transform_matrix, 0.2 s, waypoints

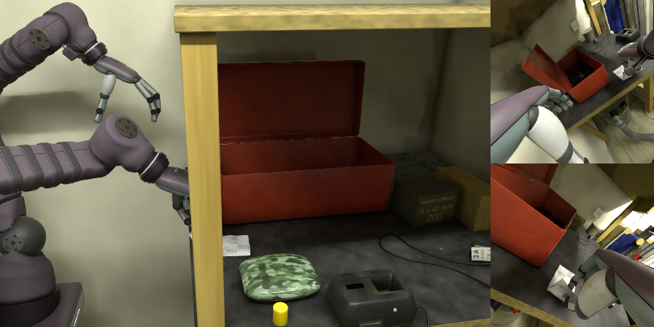R 524 -61 52, 17 -2 -99, 98 -11 17, 0, tips 15 34 139, 16 48 140, 7 36 68, -9 36 60, -22 35 54. L 364 197 222, 0 0 -100, -100 0 0, 114, tips 15 24 137, 21 -109 141, 4 -109 141, -13 -110 136, -28 -111 118. Camera 503 -799 493, 15 91 -38, 99 -16 0
right matrix: 0.110 0.979 0.169 0.524 0.994 -0.108 -0.020 -0.061 -0.001 0.170 -0.985 0.052; gripper: 0.000; thumb: 0.015 0.034 0.139; index: 0.016 0.048 0.140; middle: 0.007 0.036 0.068; ring: -0.009 0.036 0.060; little: -0.022 0.035 0.054
left matrix: 0.000 -1.000 0.000 0.364 -1.000 0.000 0.000 0.197 0.000 0.000 -1.000 0.222; gripper: 0.114; thumb: 0.015 0.024 0.137; index: 0.021 -0.109 0.141; middle: 0.004 -0.109 0.141; ring: -0.013 -0.110 0.136; little: -0.028 -0.111 0.118

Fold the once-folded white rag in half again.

right matrix: 0.110 0.994 -0.009 0.545 0.994 -0.110 -0.001 -0.064 -0.002 -0.009 -1.000 0.058; thumb: 0.015 0.038 0.138; index: 0.016 0.044 0.138; ring: -0.009 0.035 0.061
left matrix: 0.000 -1.000 -0.001 0.364 -1.000 0.000 -0.001 0.197 0.001 0.001 -1.000 0.222
